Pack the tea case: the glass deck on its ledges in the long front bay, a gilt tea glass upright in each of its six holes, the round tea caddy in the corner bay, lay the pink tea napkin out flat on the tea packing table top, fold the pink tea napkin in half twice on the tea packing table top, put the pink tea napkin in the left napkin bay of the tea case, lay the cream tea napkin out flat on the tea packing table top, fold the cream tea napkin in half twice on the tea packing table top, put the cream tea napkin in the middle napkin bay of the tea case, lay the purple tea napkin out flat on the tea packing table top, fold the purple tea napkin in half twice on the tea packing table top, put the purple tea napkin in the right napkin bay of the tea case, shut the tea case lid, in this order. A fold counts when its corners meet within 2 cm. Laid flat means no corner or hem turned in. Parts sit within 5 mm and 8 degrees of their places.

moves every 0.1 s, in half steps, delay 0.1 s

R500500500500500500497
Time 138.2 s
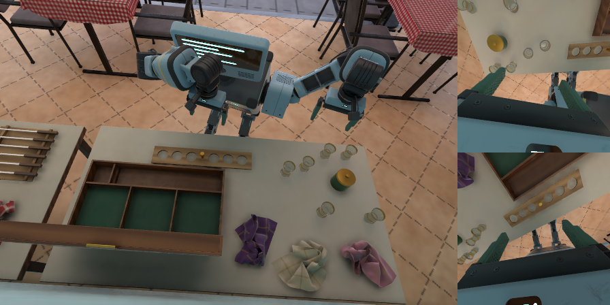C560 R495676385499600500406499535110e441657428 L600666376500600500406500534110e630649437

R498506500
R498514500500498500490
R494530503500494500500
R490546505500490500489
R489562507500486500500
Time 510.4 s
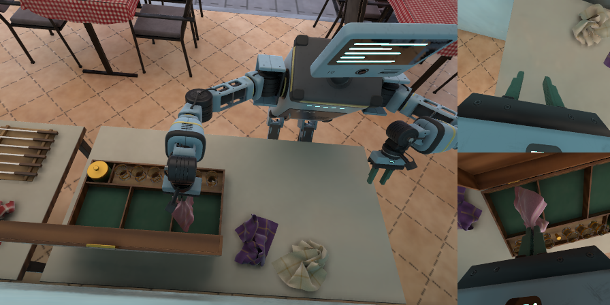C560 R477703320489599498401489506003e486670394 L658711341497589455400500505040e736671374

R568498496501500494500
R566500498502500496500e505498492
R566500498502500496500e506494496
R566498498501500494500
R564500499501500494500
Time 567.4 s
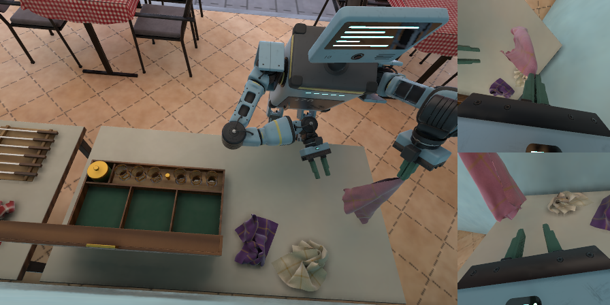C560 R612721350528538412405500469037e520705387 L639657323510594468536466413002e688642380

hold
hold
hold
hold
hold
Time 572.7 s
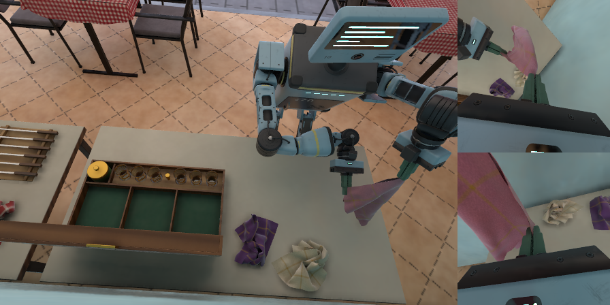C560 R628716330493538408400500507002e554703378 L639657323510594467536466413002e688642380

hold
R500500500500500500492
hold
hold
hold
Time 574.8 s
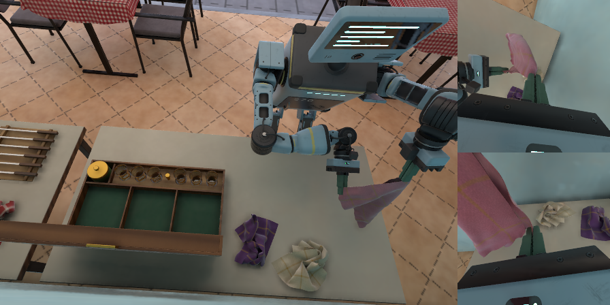C560 R622713329494545411401484499002e548697377 L641658321508594466497466406002e691643380

R482490498509494511500 L504502498501534490500
R482490496507492513500 L506504497501532490500
R482488496507492513500 L506504497501532490500
R482488498507492511500 L504504496501534490500e510498503
R482488498507492511500 L502504496499534490500
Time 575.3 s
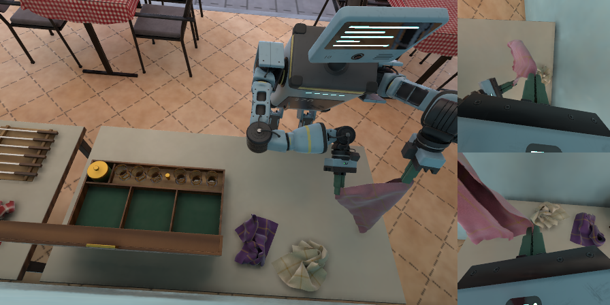C560 R616709328495551414404473490002e542692377 L643659320506593465461470413002e693644380

R482488498507492511500 L502504498499532490500
R482488498507492511500 L506506497501532490500
R482488496507490513500 L506506497501532490500
R484488495509490513500 L504504498499532488500
R484488495509492511500 L502504498499532488500
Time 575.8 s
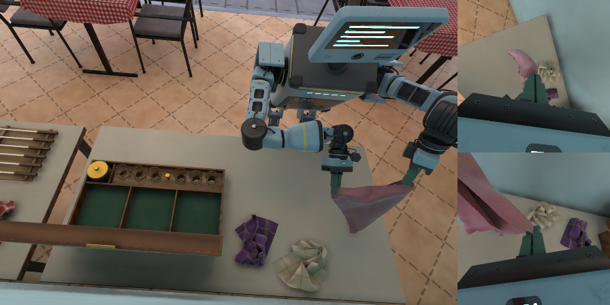C560 R611706327496556417409463480002e538688378 L644660319504593463436474427002e696645380

R484488497507492509500 L502504498501532490500
R484488497507490511500e482478504 L504506496501532490500
R484488497507490511500 L504504496499532488500
R484488497507490511500 L504504498499532488500
R484490497507490511500 L502504500499532488500e510498503
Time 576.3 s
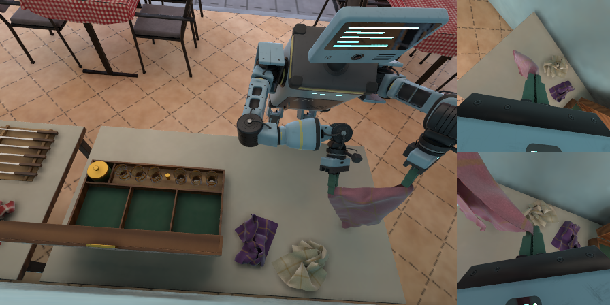C560 R606703326497561421416455469002e533682379 L644661318502593462413483454002e697647379

R484490495507490511500 L502506498499532488500
R484488495507490509500 L502504498499532490500
R484488497507490509500 L502508498499532490500
R484486497507490511500 L502506498499532488500
R484486495507490511500 L502506498499532488500
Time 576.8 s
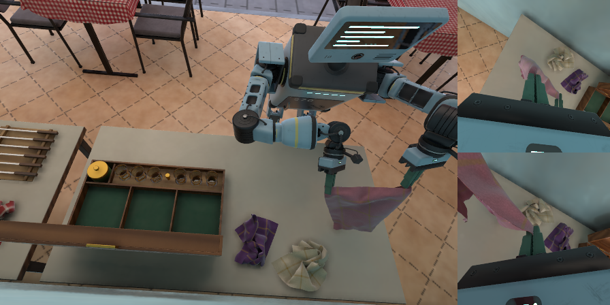C560 R602700325498566425424450459002e529679380 L645663318500592461402492480002e699648379

R484486495507490509500 L502504498497532488500
R484486495507490509500 L502506496497532488500
R484486495507490509500 L500506498499532488500
R484486495507488509500 L500508498499532488500
R486486497507488509500 L500508496497530488500e506500501
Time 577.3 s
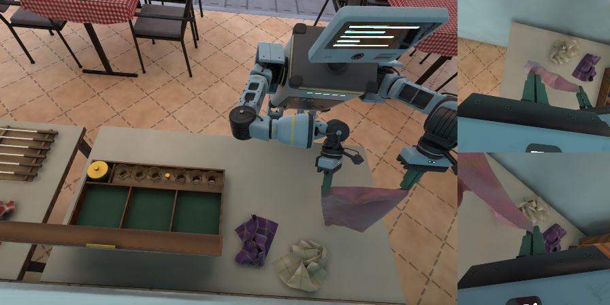C560 R598696324498570429433446449002e526676381 L645664317499592460401503510002e701649379

R486486497507488509500 L500508496497532488500e508498503
R486486495507488509500 L500506498499532488500
R488486495507488509500 L500506498499530488500
R486486495507488509500 L500508498497532486500
R484486495507488509500 L502508498497532486500
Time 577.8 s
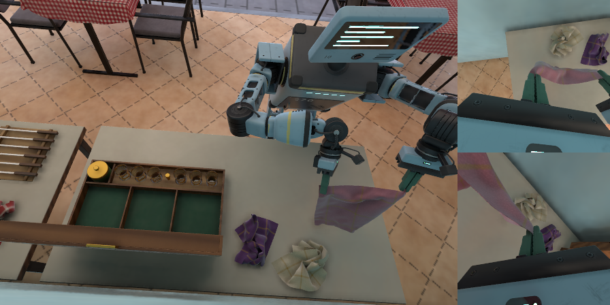C560 R593692322500575434446444437002e524672383 L645667316497591458411516542002e703650379

R486484497507488509500 L502508498497532488500
R486484495507488509500 L500508498497532488500
R486486495507488507500 L500508498497532486500
R486486495507488507500 L500510496497532486500
R486484495507488507500 L500508496497530488500
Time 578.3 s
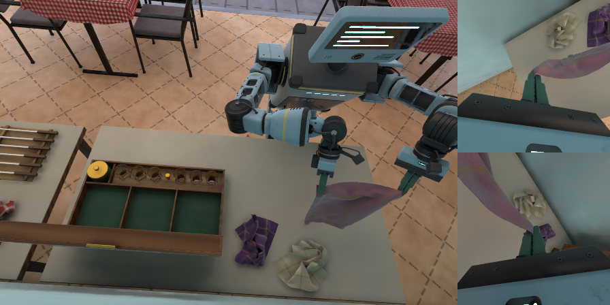C560 R589688321501579439459445428002e522669384 L645669315495590457430528566002e705652379

R486482495507488509500 L500508498497530486500
R488484497507488509500 L500508498497532486500
R488484497507488507500 L498508498497532486500e508502503
R488484495507486507500 L498508498495532488500e508502501
R488482495507486507500 L498510498495530486500e506500501
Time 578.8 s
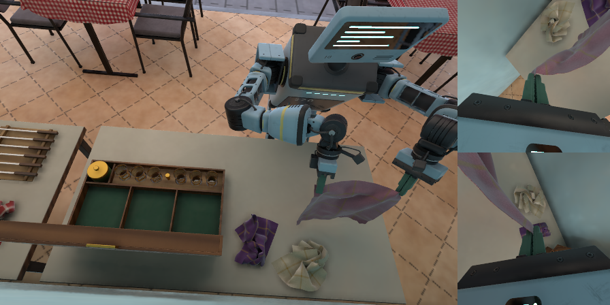C560 R586683320501583444470446421002e522666385 L644671315494589456454537581002e706653379

R488484495505488508500 L500510498497530486500
R490484495504488506500 L500510498497532486500
R490484495506486505500 L498510498497532486500
R490484497507486507500 L498510498495530486500
R490484497505488508500e502484504 L498510498495526488500
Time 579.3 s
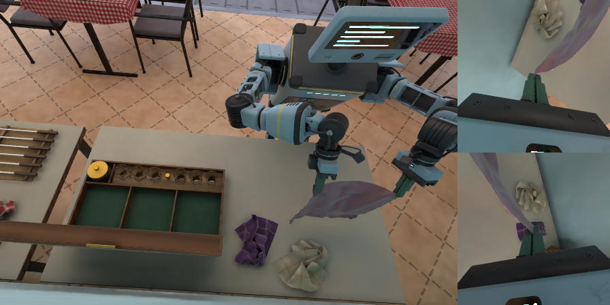C560 R583679319503586449484450415002e523663385 L644674314492589455484544588002e708654379

R492486497504490506500e502484504 L498510500497524490500
R494490499504492504500 L498506500497518492500
R496494500 L498502500498510496500
L500500500500504498500
L500500500
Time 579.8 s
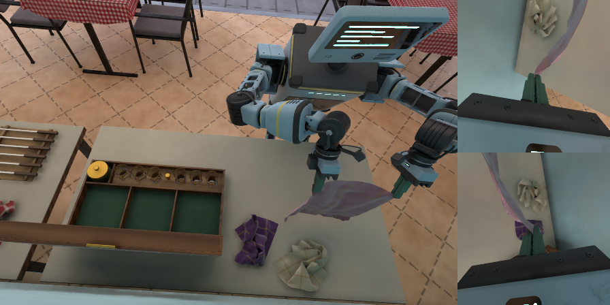C560 R581676318503587452492452413002e523660386 L643675314491588454502547588002e709656379

hold
hold
hold
hold
hold
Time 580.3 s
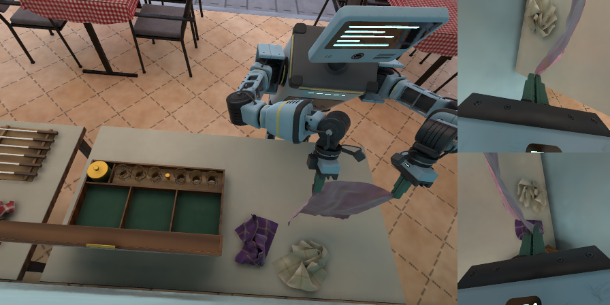C560 R581676318503587452492452413002e523660386 L643675314491588454502547588002e709656379

hold
hold
hold
hold
hold
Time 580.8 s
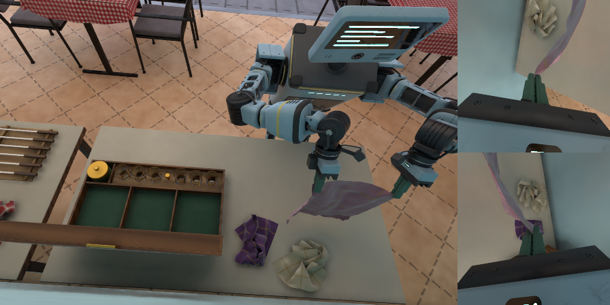C560 R581676318503587452492452413002e523660386 L643675314491588454502547588002e709656379

hold
R500502496 L500502496
R497506490 L501506490
R496514480 L500512480
R496520472500498502500 L500518472500500498500
R495522466 L499524466
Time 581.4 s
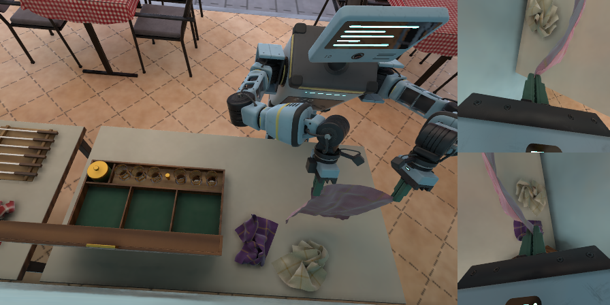C560 R580678315503588452492452413002e524661385 L643677311491588454502546589002e708656378

R495524464500500502500 L501528464
R495528468 L501528468
R496528474 L500528474498500498500
R497530486 L499528486
R498532498500500502500 L502532496
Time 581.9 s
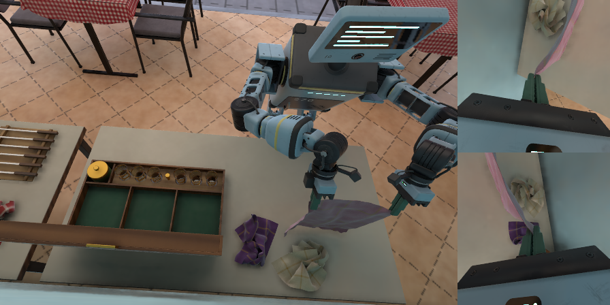C560 R579686307502588452493452412002e527666383 L643686303493588453503547588002e704661376

R499532510 L503534510
R502532522 L504532522500500498500e520508504
R500536528e475514508 L503534530e523504506
R499536532500500502500 L503534534e527514506
R501534532 L503534532e522516504
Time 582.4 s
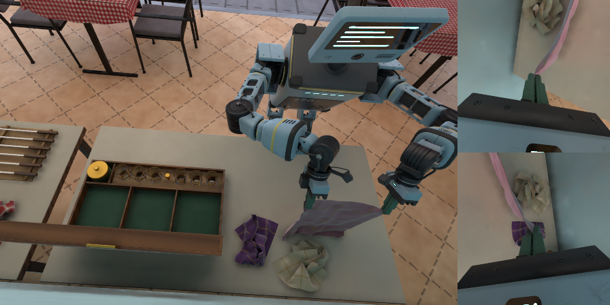C560 R579696313501587452493452413002e521670384 L644695309494588453503547588002e710665377

R503536532 L503536530
R499536534 L501536532502500498500
R501532534 L501532534
R501534534502500502500 L501534534
R503534532 L503534534
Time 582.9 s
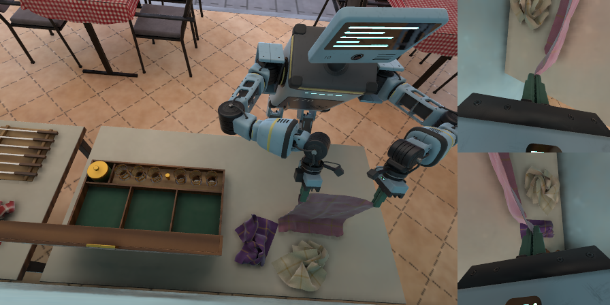C560 R579705322500588452494452412002e516675386 L644705318494588453504547588002e715669378

R503532532 L503532534
R503534534 L505532534502500498500
R505536534 L503534534
R505536534502500502500 L503534534
R503534534 L503534534
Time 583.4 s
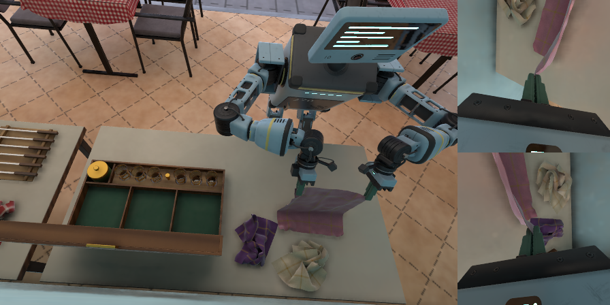C560 R580714330500588452494452412002e512679388 L645713326495589454504546589002e719672379

R501532534 L503534534502500500500e510508505
R501532534 L501534534e510506505
R503530534502500500500 L501532534
R503534536e494510504 L503534536502500498500
R503530536 L503532534
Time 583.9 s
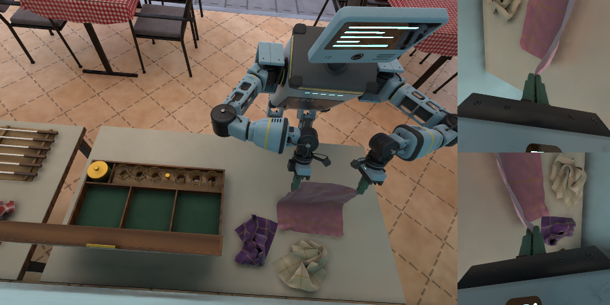C560 R580724341499588453494453412002e509684390 L646723337496589455504545589002e723676381

R501532536 L501534534
R501532534502500502500 L501532534
R503532534 L501532534
R505532534 L503534534502500498500
R503534536 L503534536
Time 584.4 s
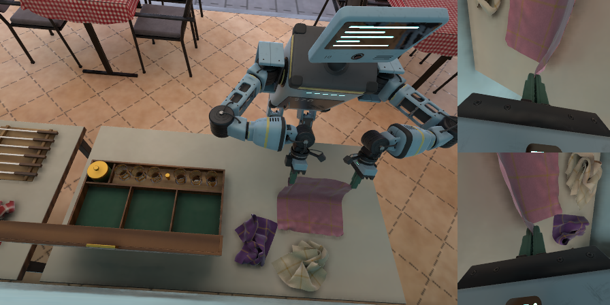C560 R581732350498589454494454412002e507688391 L646732346497589455504545589002e725681382

R501534536 L503532536
R501534536502500502500 L505532534
R503534536 L505534534
R505532534 L503532534
R503532534 L503532536502500498500
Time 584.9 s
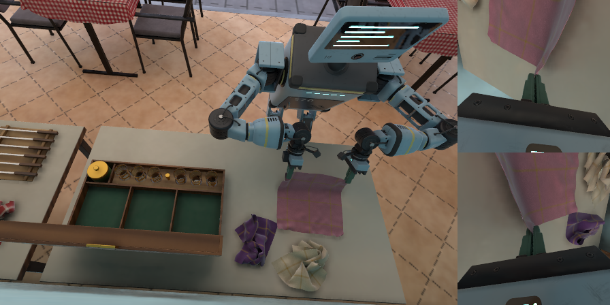C560 R582742360497589455494455411002e507694392 L647741356497589455504545589002e726686382

R501530534 L503530534e502512500
R501530536502500500500 L503528536e500510500
R501528538 L503528538502500500500
R501528538504500502500e502512500 L505528538504500500500
R501526538 L503528538
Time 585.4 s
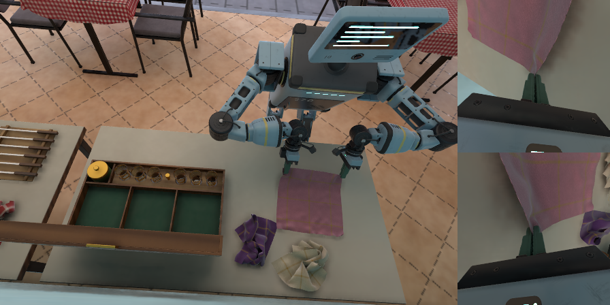C560 R582750370497590456494456410002e507699393 L648749366498590457504543590002e726690383

R503522538502500500500 L501526538502500500500
R505522538504500500500 L501522536504500500500
R505520532 L503518532
R504514522 L502514522
R501508514 L499508514
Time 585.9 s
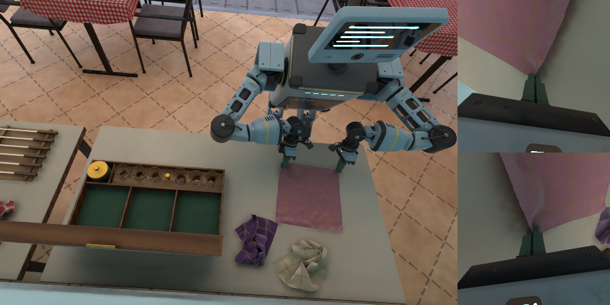C560 R583755379497591458494458410002e508703393 L648755375498591459504541591002e725695383

hold
hold
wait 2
R500500500
R500500500502500500514 L500500500500500500514
R500500500504500500510 L500500500502500500510
